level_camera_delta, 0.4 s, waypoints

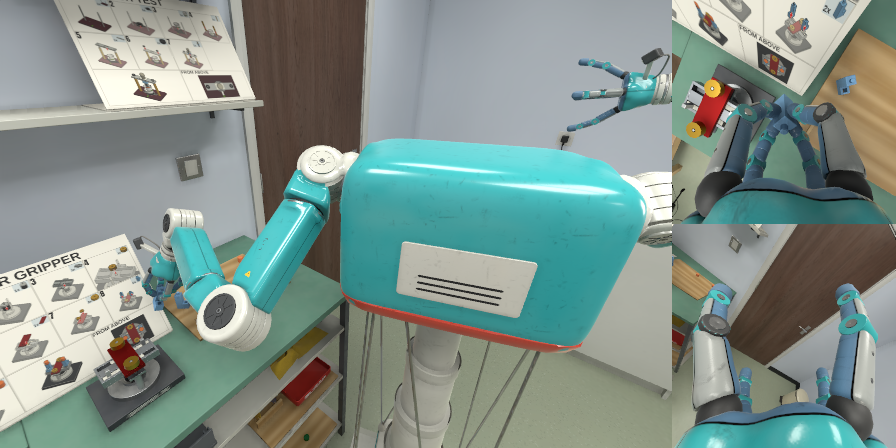R 575 48 781, -79 14 59, 61 8 79, 126, tips 0 -73 123, 72 0 123, 0 72 123, -72 0 123. L -436 501 608, -45 89 -2, -52 -25 82, 12, tips 0 14 123, 13 0 122, 0 -11 123, -12 0 123. Base. Camera 668, 0 45 89, 100 -1 0

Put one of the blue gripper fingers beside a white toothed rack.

R500500500 L458487359506472457488t500485491i479500487m500522486r522500486 B500500500
